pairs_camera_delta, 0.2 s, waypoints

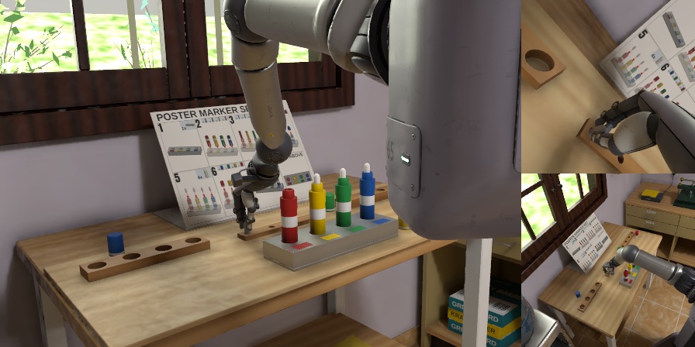R -30 106 1062, 4 98 21, -53 -16 83, 5, tips 13 29 104, 19 46 105, 5 46 105, -9 34 51. Base. Camera 365, -4 -98 -21

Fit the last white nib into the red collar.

position x=-1 y=-16 z=-4 grip=-5 thumb thumb_x=+1 thumb_y=+9 thumb_z=-3 index index_x=-1 index_y=-5 index_z=-1 middle middle_x=+0 middle_y=-5 middle_z=-2 ring ring_x=+0 ring_y=+0 ring_z=-2
